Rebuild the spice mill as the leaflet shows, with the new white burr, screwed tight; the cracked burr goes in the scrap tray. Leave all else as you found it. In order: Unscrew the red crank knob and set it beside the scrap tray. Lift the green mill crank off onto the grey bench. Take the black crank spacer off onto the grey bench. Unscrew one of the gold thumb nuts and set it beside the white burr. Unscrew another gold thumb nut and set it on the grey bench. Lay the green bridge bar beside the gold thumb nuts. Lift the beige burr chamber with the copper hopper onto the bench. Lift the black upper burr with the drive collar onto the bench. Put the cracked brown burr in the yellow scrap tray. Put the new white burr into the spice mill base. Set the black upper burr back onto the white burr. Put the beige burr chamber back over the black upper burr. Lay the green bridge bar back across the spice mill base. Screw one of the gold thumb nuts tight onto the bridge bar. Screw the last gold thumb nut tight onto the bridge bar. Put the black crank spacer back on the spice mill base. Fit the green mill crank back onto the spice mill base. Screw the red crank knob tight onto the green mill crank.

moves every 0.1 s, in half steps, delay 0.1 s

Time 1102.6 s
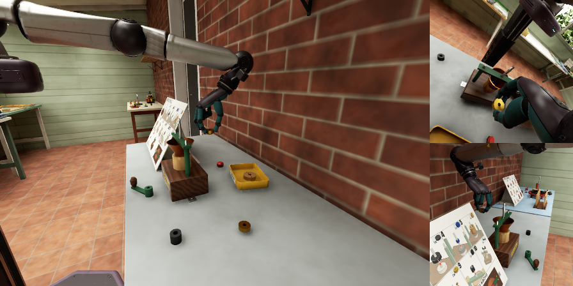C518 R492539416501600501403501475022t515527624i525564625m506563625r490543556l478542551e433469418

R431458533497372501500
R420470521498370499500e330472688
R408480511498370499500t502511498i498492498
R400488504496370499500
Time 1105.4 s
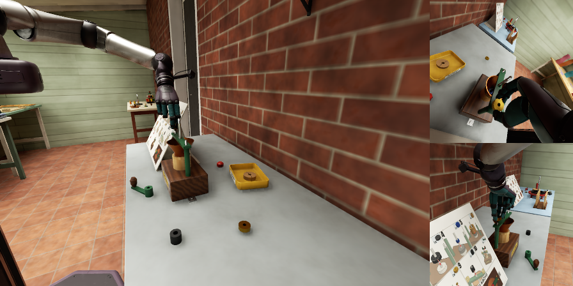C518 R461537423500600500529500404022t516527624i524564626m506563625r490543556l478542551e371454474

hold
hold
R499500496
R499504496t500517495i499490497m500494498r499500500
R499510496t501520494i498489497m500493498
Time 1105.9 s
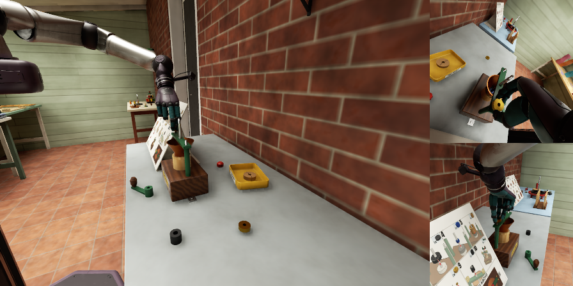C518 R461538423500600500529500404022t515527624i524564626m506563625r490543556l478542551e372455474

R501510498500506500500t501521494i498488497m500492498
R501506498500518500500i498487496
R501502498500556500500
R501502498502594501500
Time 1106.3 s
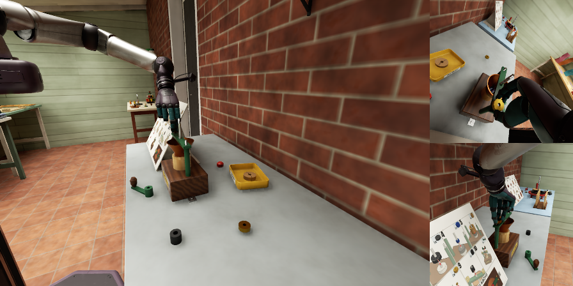C518 R461539423500600500526500404021t514528624i524563626m506563626r490543556l478542551e372456474

R501502498502624501500
R501502498502638501500t505520494m499491496
R501502498499642502500
R501502498499642502500e624506432
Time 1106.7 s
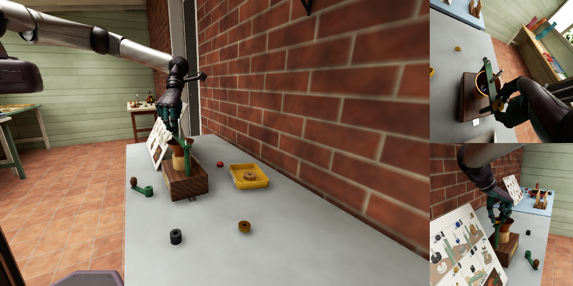C518 R461539423501600500467501406021t512528624i525563626m506563626r490543556l478542551e386460470

R501502498501642503500
R501500496502642501500e606476422
R501500496502642501500t506520494m500492497e597454419
R501500496502644501500e584434417
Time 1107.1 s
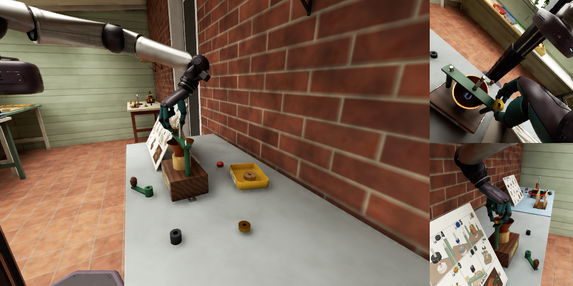C518 R461539423501600499409501459021t513527624i525563626m506563625r490543556l478542551e405459458

R499500496502644501500
R499500496502644501500
R499500496502642501500
R499500496502644501500
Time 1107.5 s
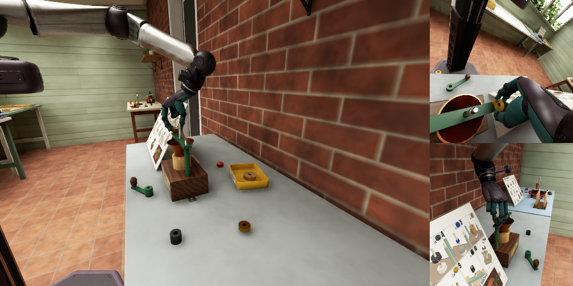C518 R462539423501600499408501539021t513527624i525563626m506563625r490543556l478542551e416450447

R499500496502644501500t507521493
R499500496502644501500
R497500495502642501500
R497500497500642500500e462446522
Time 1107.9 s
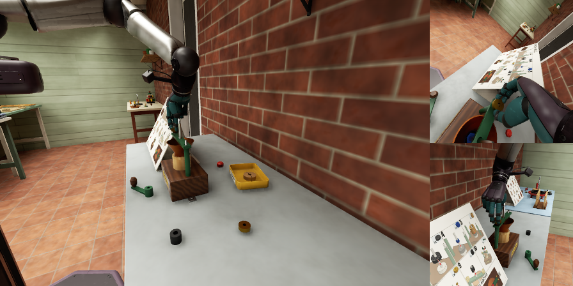C518 R462540423500600500465500594021t515528624i525563626m506563625r490543556l478542551e417441444

R495500496500644500500
R494500498500644500500
R494500498500644500500e424450548
R494500498500642500500t503520494i497487496m500493498
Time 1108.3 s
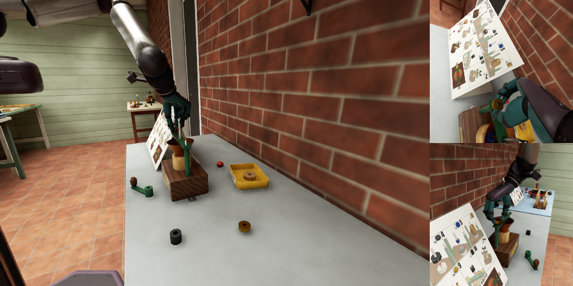C518 R462540423500600500544500590021t516527624i525564626m506562625r490543556l478542551e410432447

R494500498500642500500
R496500499500642500500e406460546
R496500499500644500500
R496500499498644499500
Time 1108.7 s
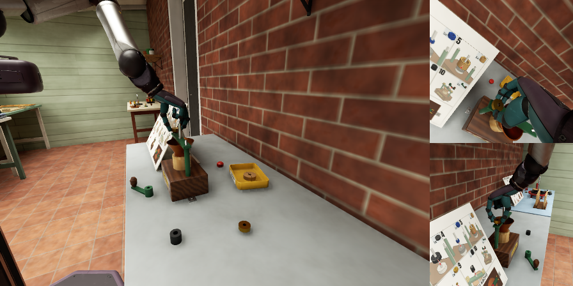C518 R462540423500600501595500530021t516527624i524563626m506562625r490543556l478542551e396424455

R496500501498644499500
R497500501498644499500
R497500501500644500500
R497500501500642500500e527516494
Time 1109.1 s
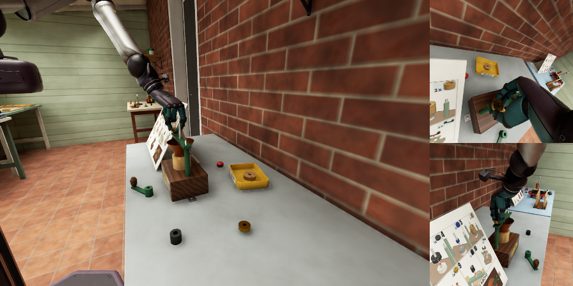C518 R462540423500600500587500451021t516526624i524562626m506561625r490543556l478542551e388418457

R497500501502642501500
R500500500501642503500
R500500500501642503500
R500500500501642503500
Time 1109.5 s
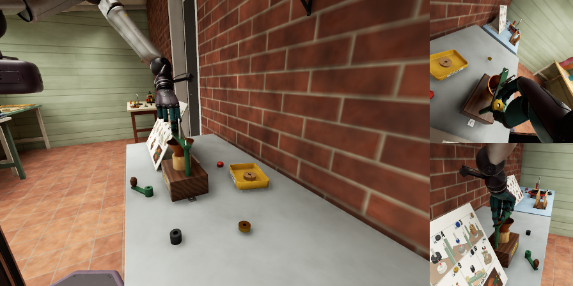C518 R461540423501600500524500403021t515526624i524562626m506561625r490543556l478542551e393422455

R500500500502642501500
R503500499502642501500
R503500499502642501500t505522493i498489496
R503500499501640503500
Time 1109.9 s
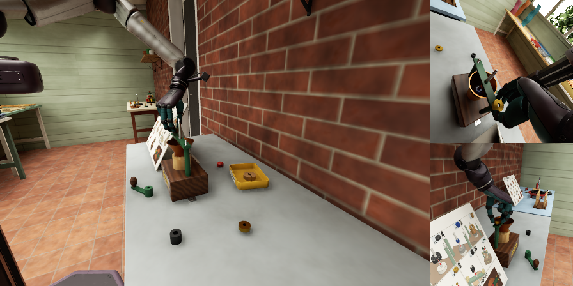C518 R461540423501600500446501416021t515527624i524563626m506562626r490543556l478542551e406431450

R503500497501624503500
R501500496501606503500
R500500494502592501500t504520494e532514466
R500500494502572501500t502510498i499494499m500497499e511528497
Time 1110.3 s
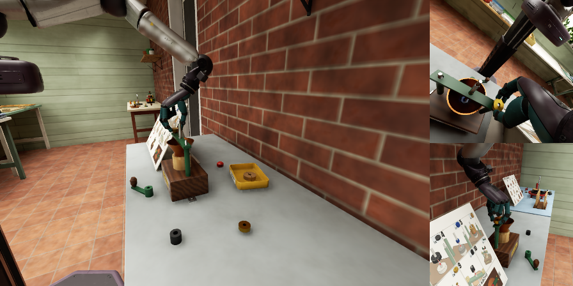C518 R461540423500600500404500474021t515527624i524563626m506562626r490543556l478542551e417435441

R500500494500550500500t500499500i500501500m500501500e499534516
R499500496500526500500t501498500i500503500m500502500
Rt501496500i500505500m500504500
Rt502489500i500512500m500513500r500498502l500499502
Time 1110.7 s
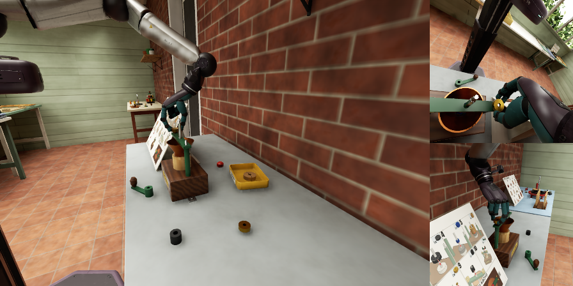C518 R461540423500600500400500507024t514525624i524565626m506564626r490543556l478542551e419439441

Rm500514499r500499504
Rt500495500i500507499m500509499r500498507l501498506
Rm500502499l501499503
Rt500502500r500500504l501498504
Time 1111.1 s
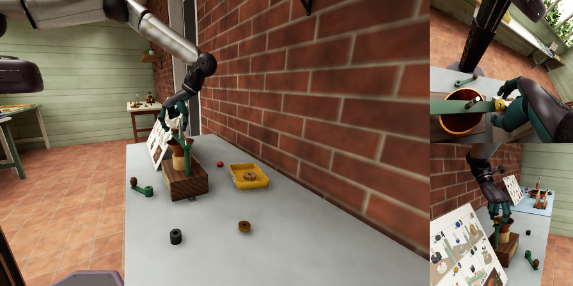C518 R462540423500600500400500508046t515516624i524576626m506578625r490542560l478541554e419440441

Rr500500502l501499503
Rm500499500r500500502
R497498501e496506507
Rr500500502l500500501
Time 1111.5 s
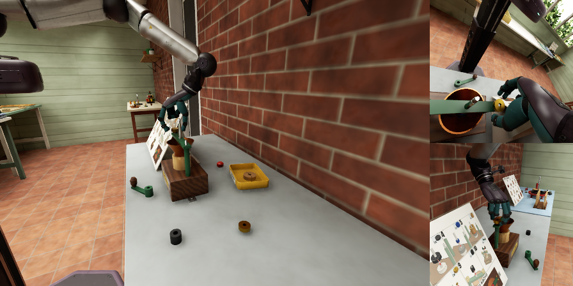C518 R462540423500600500400500508044t515518624i524576625m506577625r490541564l479539558e419440441

Rr500499501l500500501
hold
hold
R499500497500456500500
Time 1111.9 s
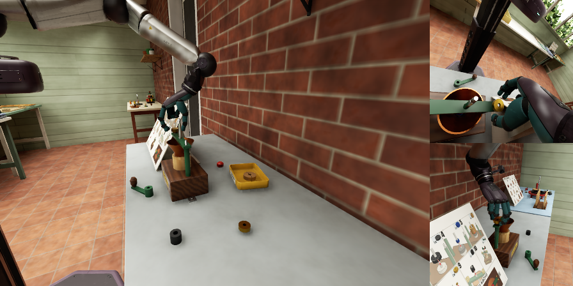C518 R461540423500600500400500508044t515518624i524576625m506576625r490540566l479539559e418440442

R499500497501410498500
R498500499500374500500
R497498501500362500500
R498498499498360499500
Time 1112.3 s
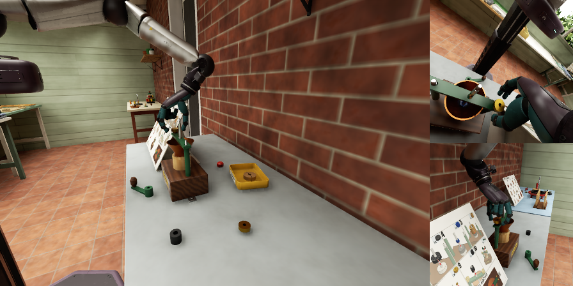C518 R462540423500600501405501470044t515518624i524576625m506576625r490540566l479539559e414441447

R498496499498358499500
R498496499498358499500
R498496499498358499500
R498498499498358499500
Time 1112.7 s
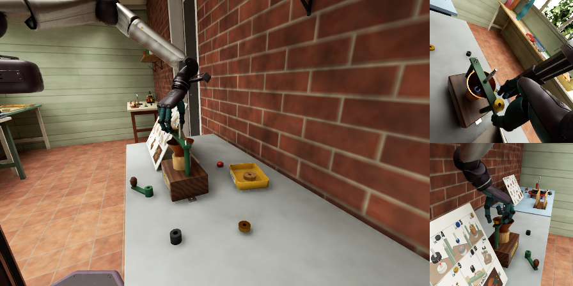C518 R462540423500600501456501410044t515518624i524576625m506576625r490540566l479539559e400436458

R498498499498358499500
R498498499498358499500
R498498499499358497500
R499498497499358497500
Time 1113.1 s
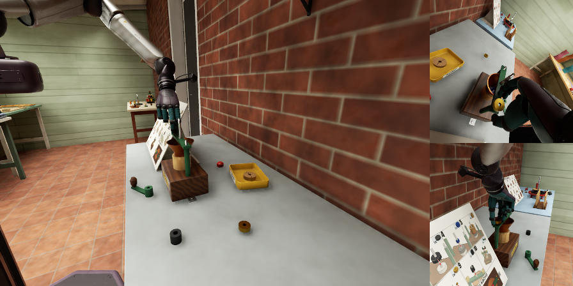C518 R461540423499600500534501406044t515518624i524576625m506576625r490540566l479539559e387427462

R496500499501358498500
R496498499501358498500
R496498499501358498500e583452415
R497498501503358499500e594466406
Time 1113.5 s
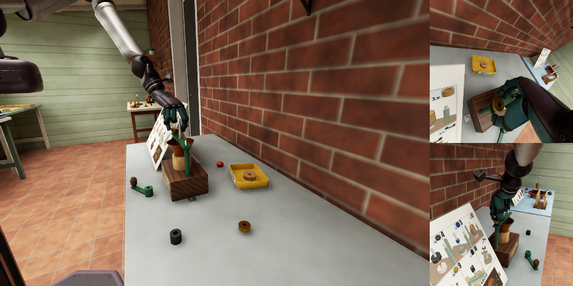C518 R462540423500600499592500460044t515518624i524576625m506576625r490540566l479539559e389417456

R496498501502358501500
R496500501504358501500e594498406
R494498498504358501500
R494498498504358501500
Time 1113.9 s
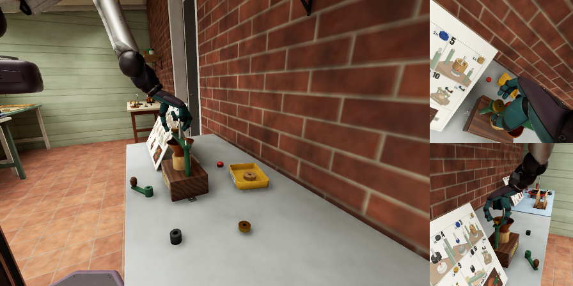C518 R462540424501600498592500540044t515518624i524576625m506576625r490540566l479539559e404413441

R493498496501358503500e566540449
R495500494501358503500e558550468
R495500494501358503500
R495500494501358503500
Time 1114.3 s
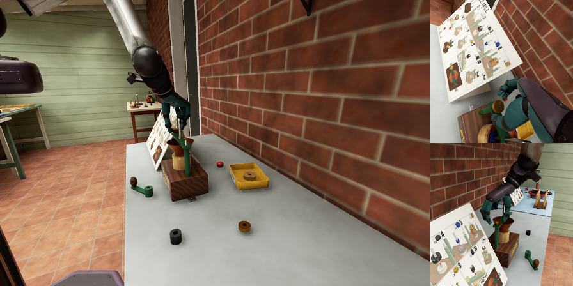C518 R462540424501600499534500594044t515518624i524576625m506576625r490540566l479539559e415418432

R495498494499358502500
R495498494499358502500
R497498495499360502500
R497500497499360502500
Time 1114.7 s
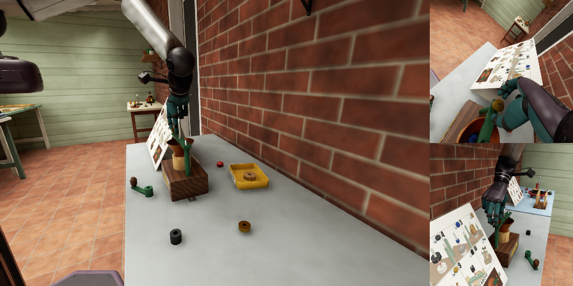C518 R461540423501600500454501589044t515518624i524576625m506576625r490540566l479539559e421428431

R499498497499360502500
R499498497499358502500
R501498498499358502500
R498498499498358499500
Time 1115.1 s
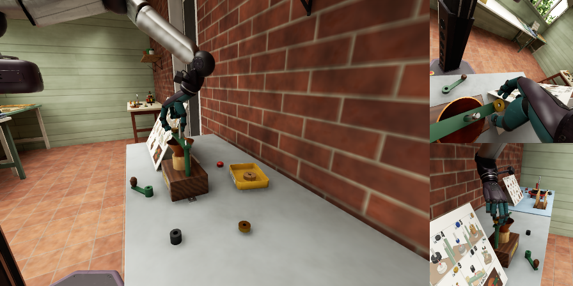C518 R461540423501600501404500528044t515518624i524576625m506576625r490540566l479539559e421436436

R498500499498360499500e430524589
R497498501498360499500e404542613
R497498501498360499500e380554622
R497498501498358499500e363552616
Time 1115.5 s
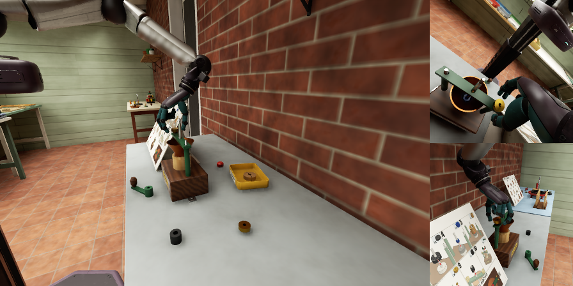C518 R462540423501600501413501450044t515518624i524576625m506576625r490540566l479539559e411440450

R498496499498358499500e358538598
R499496497498358499500e362526579
R499496496498358499500
R499496497499358497500e392480537
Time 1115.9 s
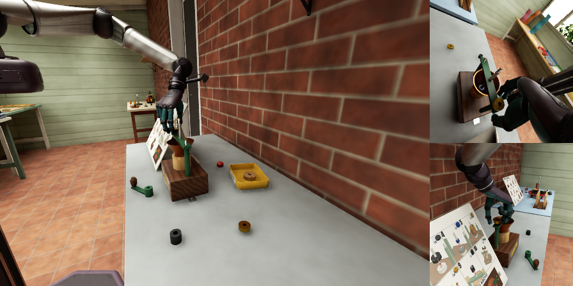C518 R461540424499600501477501403044t515518624i524576625m506576625r490540566l479539559e389447467

R499496497499358497500
R499498496499358497500
R498498493499362497500
R499498491499370497500
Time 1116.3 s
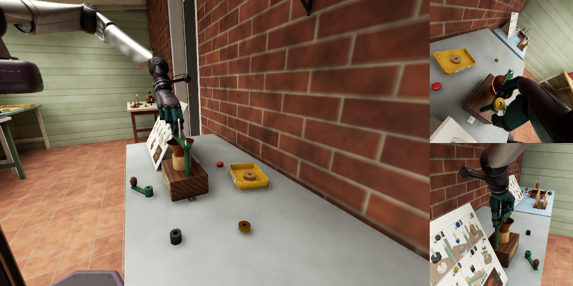C518 R461540424498600501555502417044t515518624i524576625m506576625r490540566l479539559e376438470

R498496493499378496500
R502492501502400494500t500511500i500489500m500489500
R502490507504432495500t500512500
R500490506505464497500t500511500i500489500m500488500
